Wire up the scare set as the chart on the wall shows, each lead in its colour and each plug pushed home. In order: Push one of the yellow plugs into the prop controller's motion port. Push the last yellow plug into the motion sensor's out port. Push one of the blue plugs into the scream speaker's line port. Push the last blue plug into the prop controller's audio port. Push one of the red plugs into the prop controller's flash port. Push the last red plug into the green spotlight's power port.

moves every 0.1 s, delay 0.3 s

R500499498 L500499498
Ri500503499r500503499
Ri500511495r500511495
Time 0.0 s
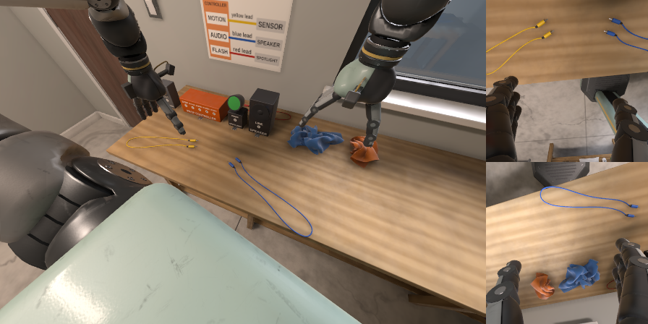C555 R552568321500600500418500557126t500425645i523574647m500574647r477574647e584495254 L436584348500600500582500443126t500576645i523426647m500426647r477426647e386500293 E534554

Ri500517491r500517491
Ri500521487r500521487
Ri500517489r500517489
Ri500512492r500512492
Ri500508494r500508494
hold
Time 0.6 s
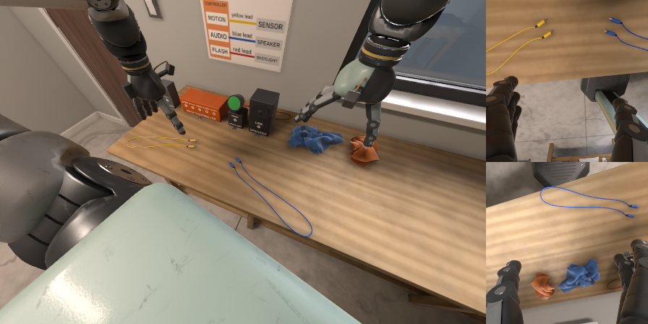C555 R552568321500600500418500557126t500425645i523592637m500574647r477592637e583495254 L436584348500600499582500443126t500576645i523426647m500426647r477426647e386500293 E534554

hold
B500501500
B500505500
L500499499 B500510500
B500516500
B500521500
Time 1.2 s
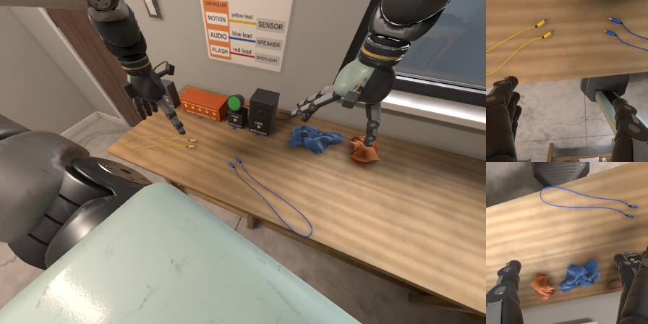C555 R552568321500600500418500557126t500424645i523602629m500574647r477602629e583495254 L436584348500600500582500443126t500576645i523426647m500426647r477426647e386500293 E534554

B499526500
B499530500
B499534500
B500539500
B500543500
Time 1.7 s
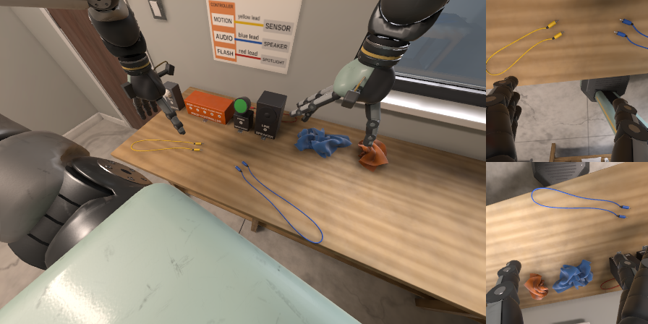C555 R552568321500600500418500557126t500424645i523602629m500574647r477602629e584495253 L436584348500600499582500443126t500576645i523426647m500426647r477426647e387500292 E534554

B499547500
B499550500
R500499498 B499554500
B499556500
B499560500
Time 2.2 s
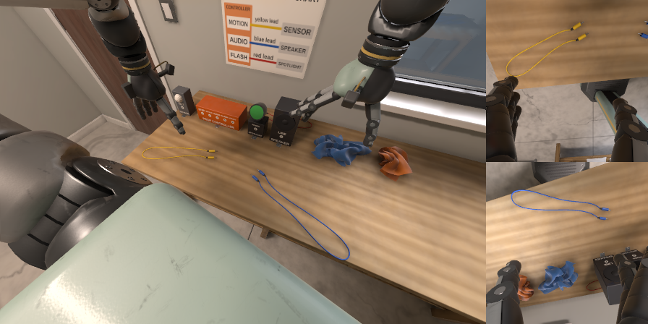C555 R552568321500600500418500557126t500424645i523602629m500574647r477602629e585495252 L436584348500600499582500443126t500576645i523426647m500426647r477426647e388500291 E534554

B499562500
B499563500
B499564500
B499565500
B499567500
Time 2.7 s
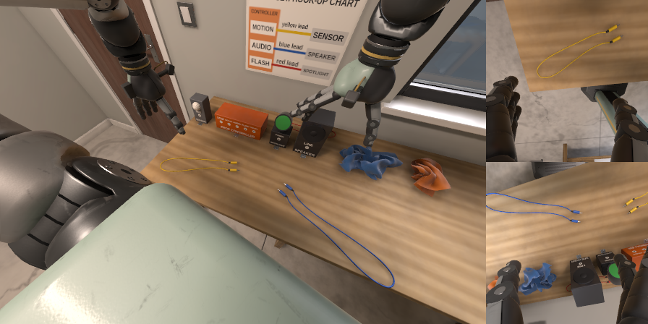C555 R552568321500600500418500557126t500424645i523602629m500574647r477602629e586495252 L436584348500600499582500443126t500576645i523426647m500426647r477426647e389500291 E534554

B499567500
B499568500
B499567500
B499566500
B499564500
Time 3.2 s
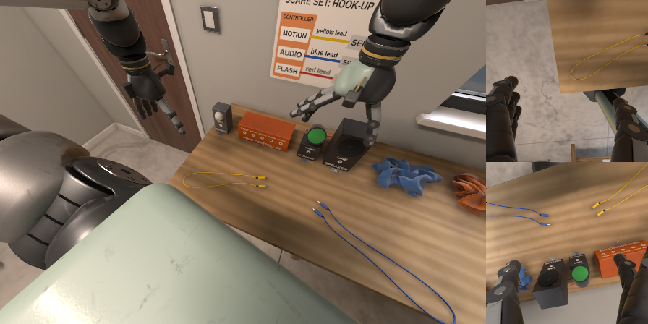C555 R552568321500600500418500557126t500424645i523602629m500574647r477602629e586495252 L436584348500600499582500443126t500576645i523426647m500426647r477426647e389500291 E534554

B499563500
B499561499
B499559499
B499555500
B499553500
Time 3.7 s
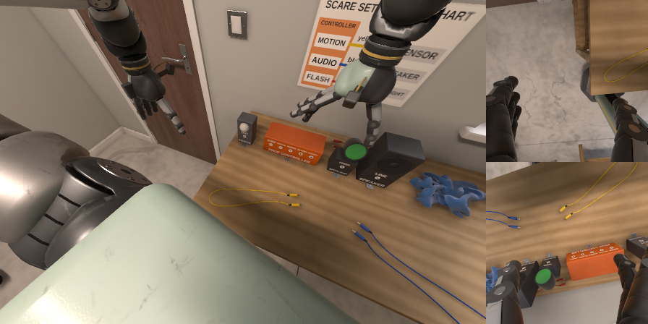C555 R553568321500600500418500557126t500424645i523602629m500574647r477602629e586495252 L436584348500600500582500443126t500576645i523426647m500426647r477426647e389500291 E534554

B499549500
B499547500
B500542500
B500537500
B499533500
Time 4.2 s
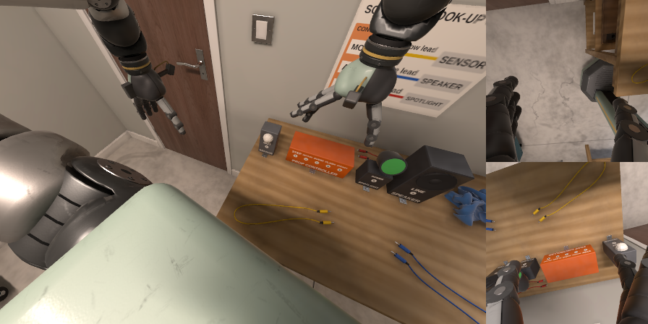C555 R553568321500600500418500557126t500424645i523603629m500574647r477603629e586495252 L436584348500600499582500443126t500576645i523426647m500426647r477426647e389500291 E534554

B499529500
B500524500
B500519500
B500514500
B500508500
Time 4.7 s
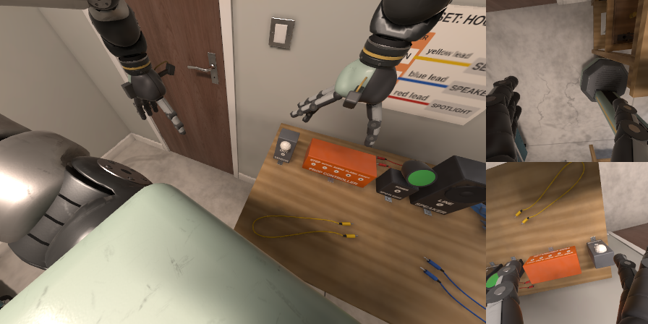C555 R553568321500600500418500557126t500424645i523603629m500574647r477603629e585495253 L436584348500600499582500443126t500576645i523426647m500426647r477426647e388500292 E534554

B500504500
hold
hold
hold
hold
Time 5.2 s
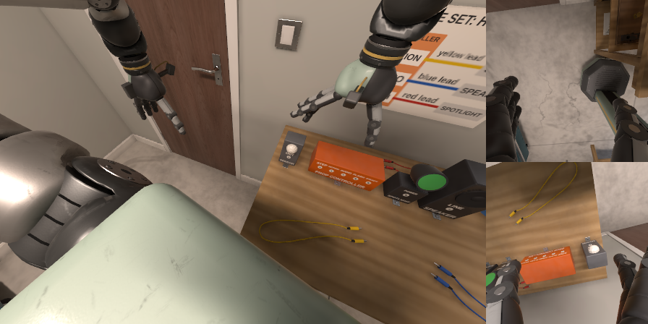C555 R553568321500600500418500557126t500424645i523603629m500574647r477603629e584495253 L436584348500600499582500443126t500576645i523426647m500426647r477426647e387500293 E534554

hold
R500495498e499496501 L500495498e501496502
R501487498e499488501 L501487498e501488502
R501479498e499481501 L501479498e501480501
R500475498e498478501 L500474498e502477501
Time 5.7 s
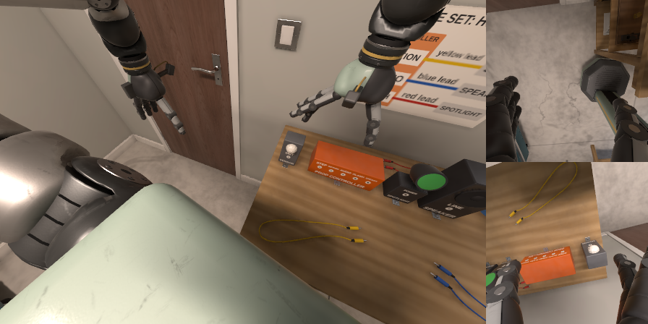C555 R552568321500600500418500557126t500424645i523603629m500574647r477603629e584495254 L436584348500600499582499443126t500576645i523426647m500426647r477426647e387500293 E534554

R500473498e497477501 L500472498e502476500
R500475498e497478501 L500475498e502477501
R500481499e499481502 L500481498e500480503
R500489499e501486503 L500488499e499485505
hold
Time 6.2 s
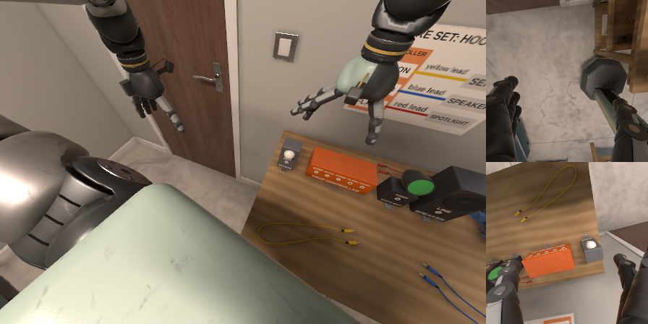C555 R553567321500600500418500557126t500424645i523603629m500574647r477603629e583496254 L436582348500600500582500443126t500576645i523426647m500426647r477426647e387500292 E534554

hold
hold
hold
hold
E492500
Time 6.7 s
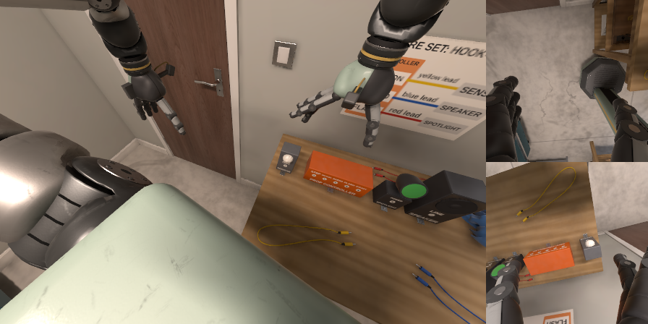C555 R552569321500600500418500557126t500424645i523603629m500574647r477603629e584495254 L436584348500600499582500443126t500576645i523426647m500426647r477426647e386500293 E534554

E469501
E436502
R501499498 E404503
E383504
E379504
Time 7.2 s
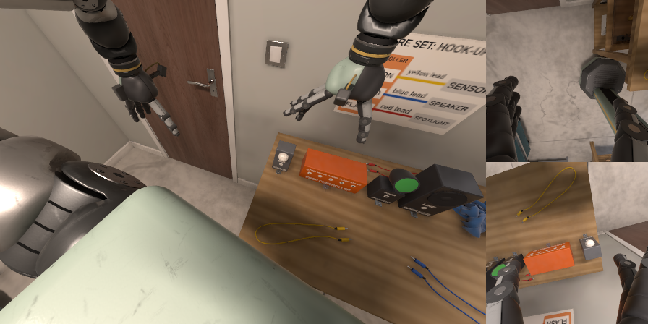C555 R546568325500600500414500551126t500424645i523603629m500574647r477603629e582495260 L428584343500600499586500449126t500576645i523426647m500426647r477426647e382500285 E530554

E390504
E419503
hold
hold
hold
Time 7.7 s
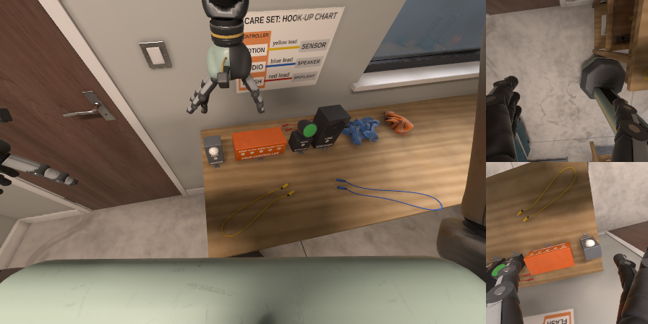C556 R485568337500600500400500495126t500424645i523603629m500574647r477603629e550495303 L376583287500600500600500505126t500576645i523426647m500426647r477426647e371500213 E497555

hold
hold
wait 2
R507509498501504501500t500503500m500498500e508501503
R514520498502507501500t500506500m500494500e518502505
R521529499503510501500t500509500m500491500e523501503
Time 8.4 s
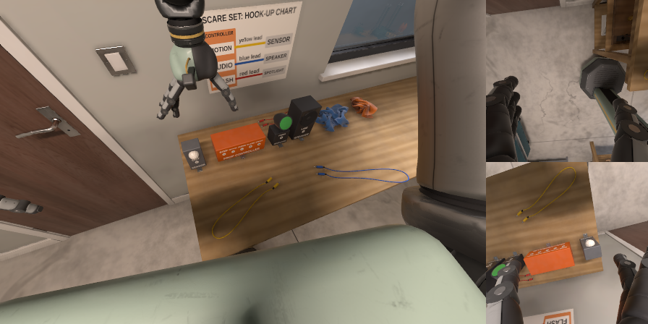C556 R473568335500600500401500484126t500424645i523603629m500574647r477603629e542495308 L371583273500600500599500517126t500576645i523426647m500426647r477426647e373500199 E490555

R524534500503512501500t500510500m500490500e523499501
R526538498504514501500t500510500m500490500e524505506
R526539497504514501500t500508500m500489500e523514512
R525539498504513501500t500507499m500489499e520519514
R524539499504514501500t500506499m500489499e517519513
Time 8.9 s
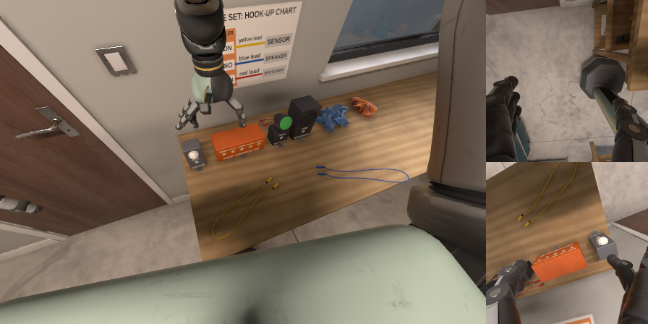C556 R481582335500600505400500500110t500435645i523603629m500563647r477603629e551495309 L371583273500600500599500517126t500576645i523426647m500426647r477426647e373500199 E490555

R524538498504514501500t500506500m500490500e514518512
R525537497504513500500t500507500m500489496e512518511
R525537497504513500500t500508500m500489491e510519511
R525537498504514500500t500509500m500488487e508520511
R524538499504514500500t500509497m500490488e505521511
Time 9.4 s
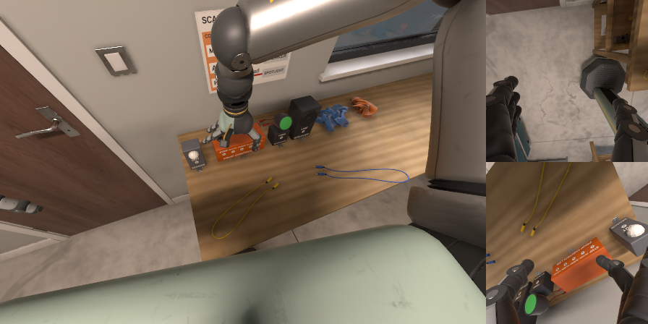C556 R494604334501599512404497526085t500444645i523603629m500547646r477603629e562504316 L370583273500600500599500517126t500576645i523426647m500426647r477426647e373500199 E490555

R524538499504514499500t500509494m500490492e504526512
R525539499504514499500t500509491m500490496e504528512
R524538499504514499500t500509489m500490499e503527511
R525538498504513499500t500509488m500495500e501526510
R526539497504513498500t500510492m500495500e499525509
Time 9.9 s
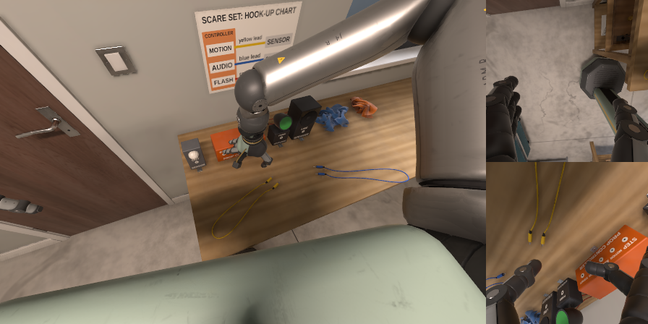C556 R507624334506598518414496550055t500457642i523603629m500529631r477603629e566515322 L370583273501600500599500517126t500576645i523426647m500426647r477426647e373499199 E490555

R526539498504514498500t500508496m500496500
R523536500503513499500t500507499
R519528499502510499500t500506500
R515519498502507499500t500507500
R509509498t500505500
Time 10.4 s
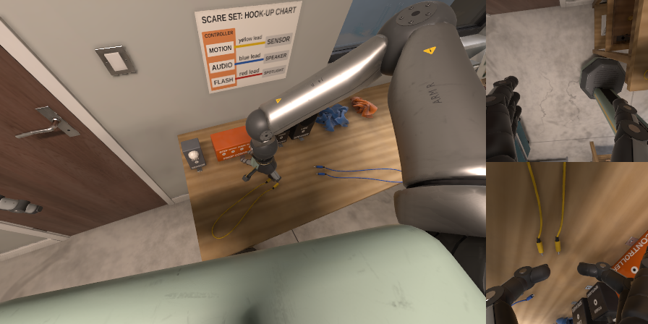C556 R520645333514596522429494570031t500471629i523603629m500520631r477603629e566529327 L370583273500600500599500517126t500576645i523426647m500426647r477426647e373500199 E490555

R503502499501501500500t500504500
Rt500500499m500498499
Rt500503498i500498501m500493497r500498501
Rt500502500i500500499m500500501r500500499
Rt500503499i500499500m500497499r500499500
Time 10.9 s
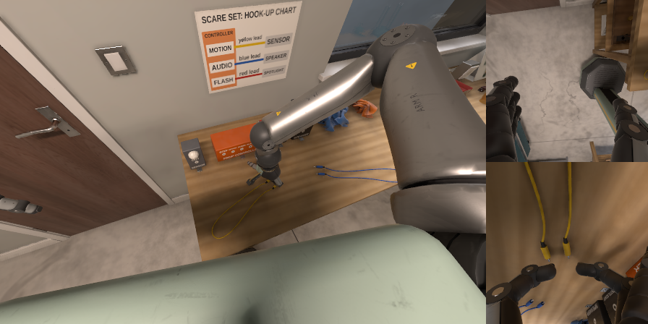C556 R525653333517596523436493576023t500478629i523603629m500519631r477603629e567536328 L370583273500600500599500517126t500576645i523426647m500426647r477426647e373500199 E490555

R502499499t500501501i500502499m500504501r500502499
Ri500501500r500501500
Ri500501500m500503501r500501500
R501499499
hold
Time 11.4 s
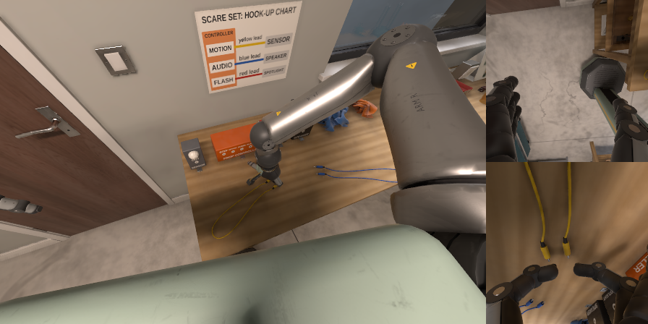C556 R525653333517596523436493576019t500480628i523602629m500516630r477602629e567536328 L370583273500600500599500517126t500576645i523426647m500426647r477426647e373500199 E490555

hold
R499507499500498500500t500501500m500499500e501510502
R498515500500497500500e502522503
R497520500500496500500
R496522499500496500500
R497518499
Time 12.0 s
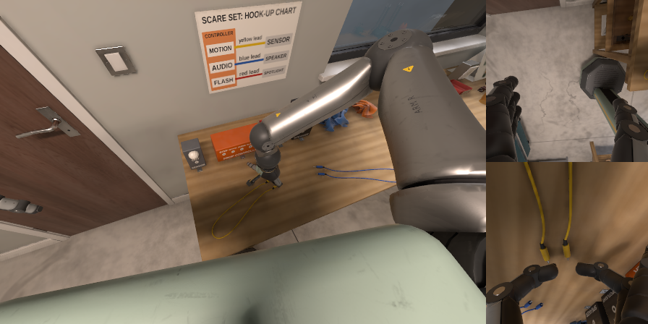C556 R524655333517596524434493575020t500480629i523602630m500518630r477602630e568538329 L370583273500600500599500517126t500576645i523426647m500426647r477426647e373500199 E490555

R499513498500499500500e501517501
R500507499500498501500e506515501
R501505501500497501500e507510500
R499503503500496500500e503508501
R497502503500497500500e499504500
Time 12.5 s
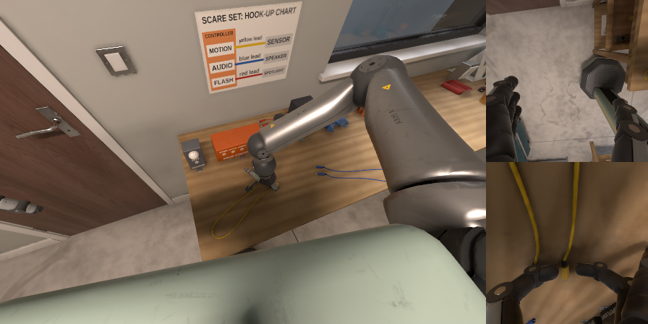C556 R523665333516596524431494572019t500480629i523602630m500518630r477602630e567549330 L370584273500600500599500517126t500576645i523426647m500426647r477426647e373500199 E490555

R497503502500497500500
R498502502
R500501501500499500500
hold
hold
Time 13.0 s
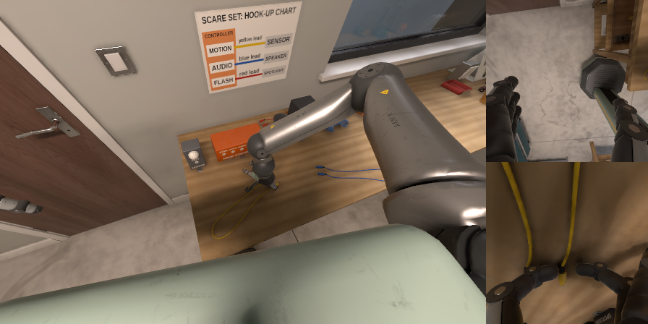C556 R521666335514596525427494568019t500480629i523602630m500518630r477602630e568552330 L370583273500600500599500517126t500576645i523426647m500426647r477426647e373500199 E490555

hold
Rt500501500m500499500
Rt500505500m500495500
hold
Rm500495500
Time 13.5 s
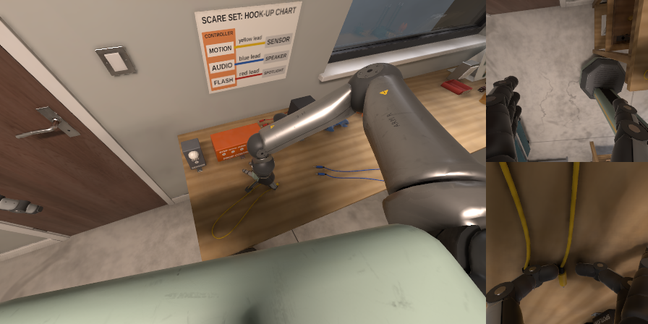C556 R521667335514596525426494567019t500480629i523602630m500518630r477602630e567552330 L370583273500600500599500517126t500576645i523426647m500426647r477426647e373500199 E490555

Rt500504500m500495500
Rm500495500
Rt500503500m500495500
Rt500504500m500495500
Rt500504500m500495500
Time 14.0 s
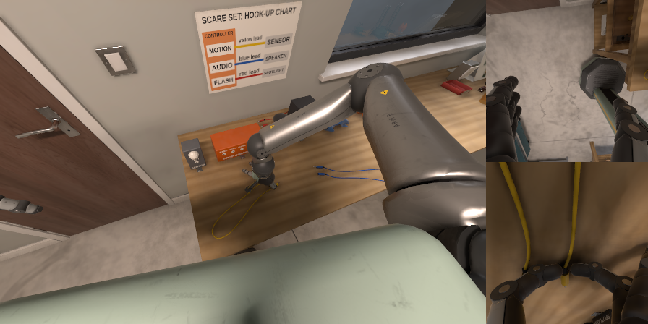C556 R521667335514596525426494567008t500486629i523602630m500511630r477602630e567552330 L370583273500600500599500517126t500576645i523426647m500426647r477426647e373500199 E490555

Rt500500499m500498500
Rt500503497i500499500m500494496r500499500
Rt500504497i500498501m500493496r500498501
Ri500498501r500498501
hold
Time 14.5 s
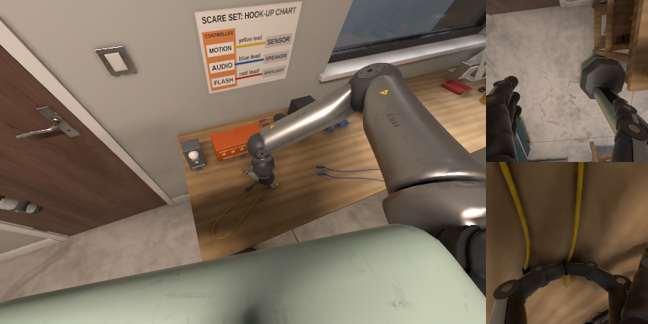C556 R521666335514596525426494567002t500488630i523602630m500507631r477602630e567552330 L370583273500600500599500517126t500576645i523426647m500426647r477426647e373500199 E490555

Rt500505498i500501499m500493496r500502498
R500498499500499500500t500506497m500492495r500502498
R500490499500495500500
R499481499500491500500t500506496i500501499m500490494r500503498
R496478500500487500500
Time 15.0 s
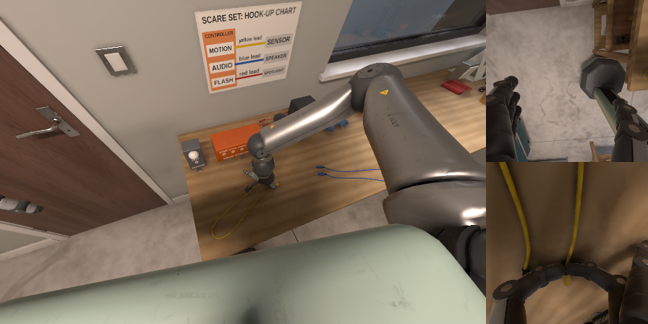C556 R521666335514596525426493567001t500488629i523597634m500507631r477595635e568552330 L370583273500600500599500517126t500576645i523426647m500426647r477426647e373500199 E490555

R493479502500483500500t500507496m500489493r500503497
R492481503500482500500t500508495i500502498m500488492
R491484504500482500500e503486498
R488488504500482500500t500508495m500487491r500502498
R487491505500482500500
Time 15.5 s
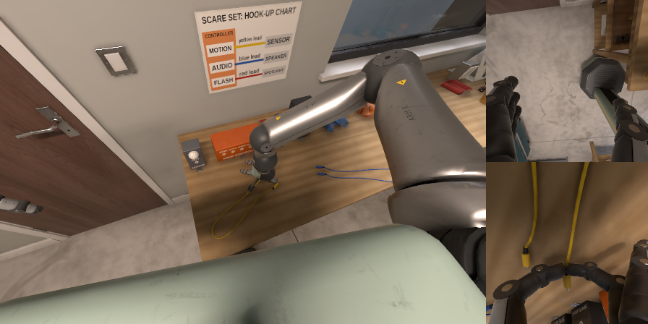C556 R518657336508596527413494549000t500489629i523594636m500506631r477595636e570546329 L370583273500600500599500517126t500576645i523426647m500426647r477426647e373500199 E490555

R486492505500482500500t500509494i500504497m500485490r500503498
R485493505500482500500
R484494506500482500500t500510494i500503498m500484489
R484495506500482500500m500483489r500501499
R484495505500482500500t500511493i500501499m500482488e495495500
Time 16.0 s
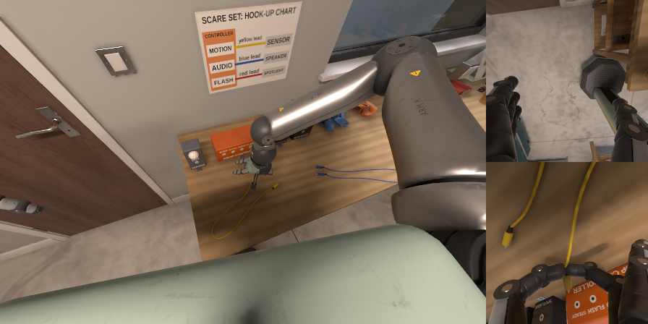C556 R511652339499596528402494517000t500489629i523592638m500506631r477593638e572541328 L370583273500600500599500517126t500576645i523426647m500426647r477426647e373500199 E490555

R483496505500482500500i500499501m500482487r500498501e494494500
R483496506500482500500i500498502r500496503
R484496506500482500500t500510495i500495503m500485490r500493504
R488497504500486500500t500511493i500496503m500482487r500493504
R492498503500491501500t500510494m500485490r500495503
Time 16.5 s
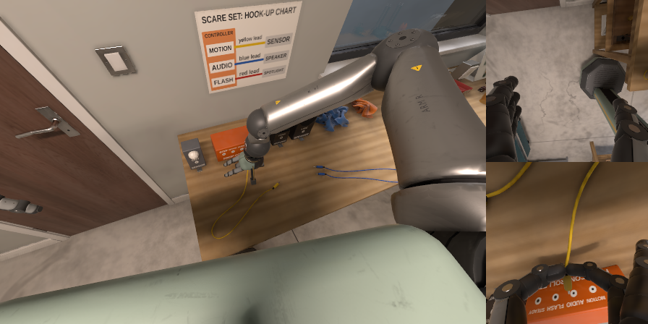C556 R501649342490596526402495482000t500489629i523594637m500506631r477593637e570538328 L370583273500600500599500517126t500576645i523426647m500426647r477426647e373499199 E490555

R496499501500495501500i500501499r500494503
Rr500494503
hold
Ri500497502r500495502
R500500500
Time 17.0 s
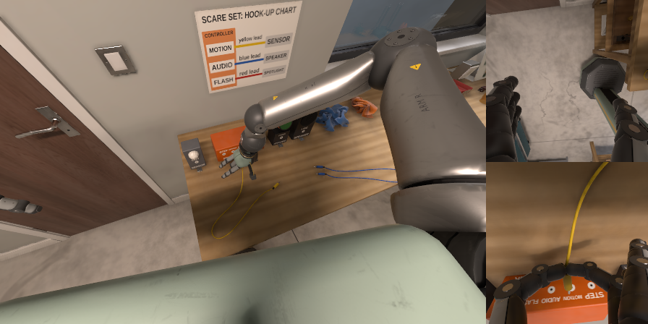C556 R496648344485596524407495464000t500489629i523588640m500506631r477584642e568538328 L370583273500600500599500517126t500576645i523426647m500426647r477426647e373499199 E490555

R498503503497500499500
R495508507493500497500
R492514511490500495500i500501499
R491517515489500495500
R493512516491500497500i500500499
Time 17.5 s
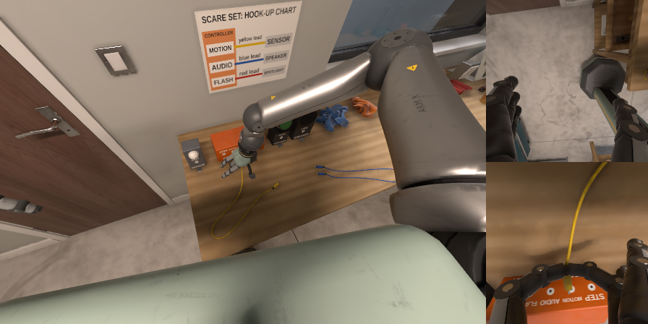C556 R495649346486597521407494464000t500489629i523586642m500506631r477578645e567538329 L370583273500600500599500517126t500576645i523426647m500426647r477426647e373499199 E490555

R496506515494500498500i500498501
R499502509i500496502
R500500502i500495503
hold
hold
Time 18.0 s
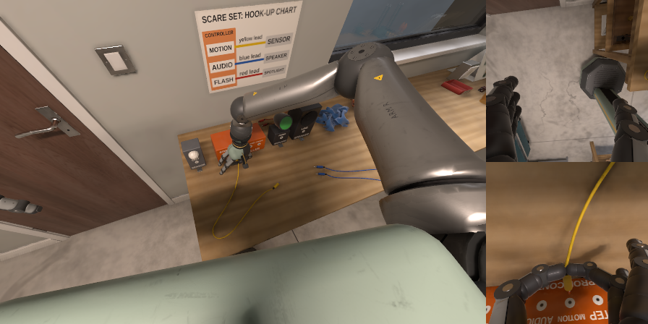C556 R491656353493600505407495465000t500489629i523585642m500506631r477578645e557544330 L371583273500600500599500517126t500576645i523426647m500426647r477426647e373499198 E490555

R499497504500499501500e497498500
R498495508e495497500
R498497509e494500500
R498501506e493502500
R499503504
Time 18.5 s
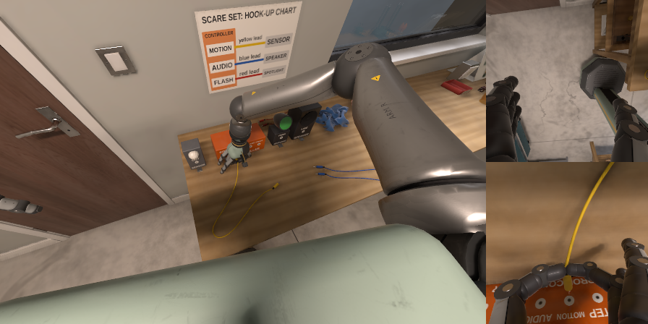C556 R491656355492600505407495464000t500490629i523580645m500506631r477578645e556544330 L370583273500600500599500517126t500576645i523426647m500426647r477426647e373500199 E490555

R499502504
R500502503
R499500502
R499498502t500510493m500483488
R499496502t500512492m500480486
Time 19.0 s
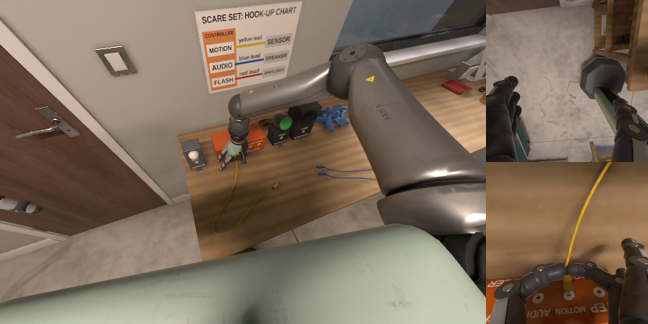C556 R490656358492600505407494464000t500490629i523580645m500506631r477578645e553544330 L370583273500600500599500517126t500576645i523426647m500426647r477426647e373500199 E490555

R498495503t500514491m500478483
R498495503t500516489m500475480
R498496503t500518487m500473477
R499497502t500520485m500471474
R499497502
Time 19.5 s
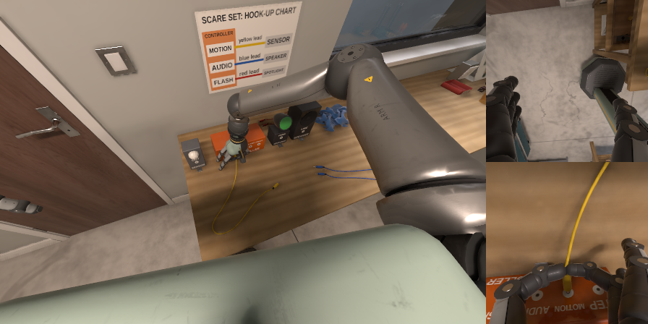C556 R489656359492600504407495464000t500490629i523580645m500506631r477578645e552544330 L370583273500600500599500517126t500576645i523426647m500426647r477426647e373500199 E490555

Rm500470473
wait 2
R499497503
R499497505
R498497507
R497497508
